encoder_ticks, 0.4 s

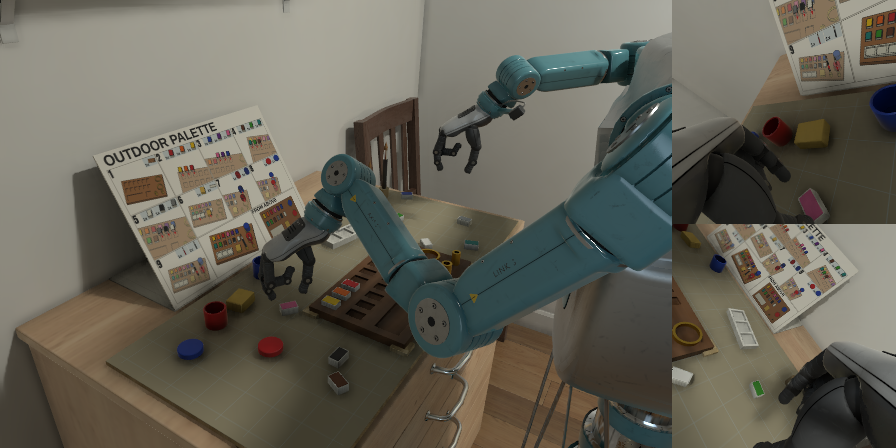R joints 73 78 -74 127 60 -55 36, 448 -290 158, 0 0 -100, 94 34 0, 28, tips 15 17 124, 15 76 125, 6 44 74. L joints 39 -1 -26 86 -25 -105 68, 555 176 56, 0 0 -100, -60 -80 0, 24, tips 15 -20 124, 15 -74 126, 6 -43 75. Torso joints 304. Base. Camera 88 742 554, 49 -75 -45, -84 -55 0
2882,2939,1201,3499,2735,1424,2462,28,15,17,124,15,76,125,6,44,74,2490,2034,1756,3029,1767,853,2827,24,15,-20,124,15,-74,126,6,-43,75,304,0,0,2048

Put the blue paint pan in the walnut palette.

2868,2906,1198,3449,2685,1409,2520,21,15,22,124,15,71,125,6,44,75,2476,2031,1755,2997,1763,891,2848,21,15,-23,124,15,-70,126,6,-43,75,304,0,0,2048
